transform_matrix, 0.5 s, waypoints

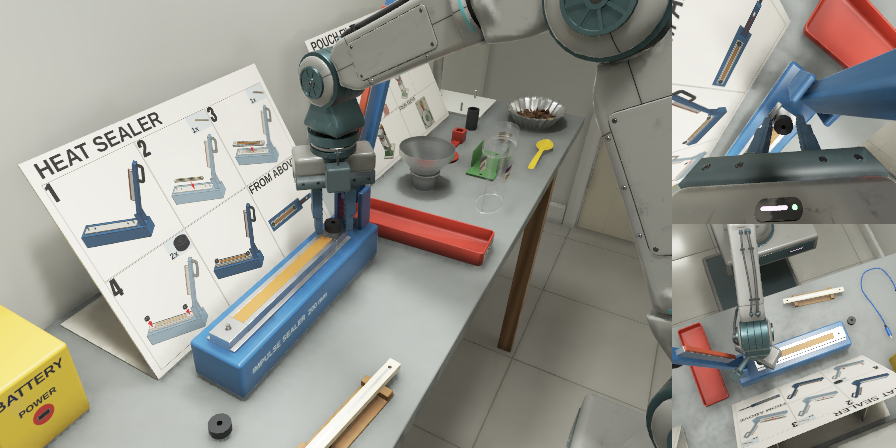R 561 -136 94, 0 0 -100, -75 -66 0, 34. Camera 204 443 544, 43 -71 -55, -85 -52 0
matrix: 0.664 -0.747 -0.001 0.561 -0.747 -0.664 0.002 -0.136 -0.002 0.000 -1.000 0.094; gripper: 0.034

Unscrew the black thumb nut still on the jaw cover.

matrix: -0.391 -0.921 0.000 0.561 -0.921 0.391 0.003 -0.135 -0.002 0.001 -1.000 0.094
